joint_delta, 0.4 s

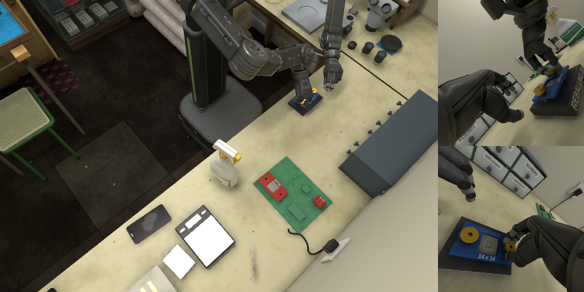R joints 81 9 -118 95 42 -80 124, 487 1 864, 0 0 -100, 94 -35 0, 13, tips 4 26 103, 21 47 104, 4 55 105, -9 36 47, -19 35 43. L joints 40 52 -82 94 -116 -20 171, 516 115 879, 49 -51 -71, -49 51 -71, 38, tips 13 -14 105, 20 -65 105, 5 -64 105, -8 -34 55, -18 -33 50. Torso joints 789. Base. Camera 783 -713 1903, -32 29 -90, 67 75 0

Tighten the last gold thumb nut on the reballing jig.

R500502501498502499501504t500497500i500501500m499502500r500499501l500500500 L499500501501501501498501t501500500i499500500r500500500l500500499 B500500500
